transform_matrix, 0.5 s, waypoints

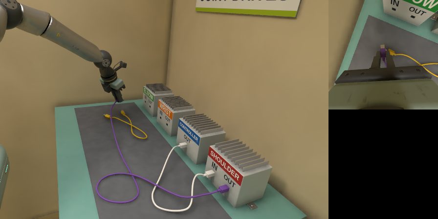R 555 470 82, 36 24 -90, 47 -88 -5, 15. Camera 301 -509 484, 42 81 -41, 90 -43 8
matrix: 0.806 0.470 0.359 0.555 0.408 -0.882 0.238 0.470 0.428 -0.045 -0.902 0.082; gripper: 0.015

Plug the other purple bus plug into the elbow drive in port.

matrix: 0.848 0.001 0.529 0.629 0.008 -1.000 -0.011 0.501 0.529 0.014 -0.848 0.066; gripper: 0.007
